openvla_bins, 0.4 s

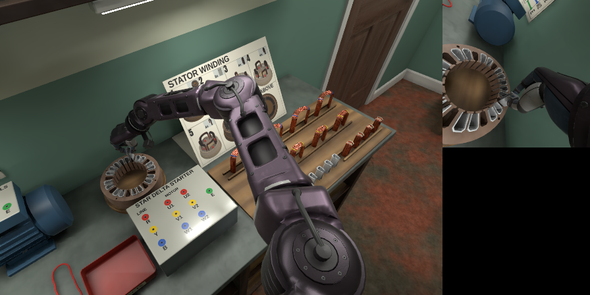R -285 10 775, -5 53 85, -99 4 -9, 2, tips 13 28 104, 13 47 105, 6 37 56, -8 35 49, -18 34 45. Base. Camera 674, -4 -67 -74

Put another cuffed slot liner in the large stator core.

128 130 128 128 128 128 1 128 128 128 128 128 128 128 128 128 128 128 128 128 128 128 128 128 128
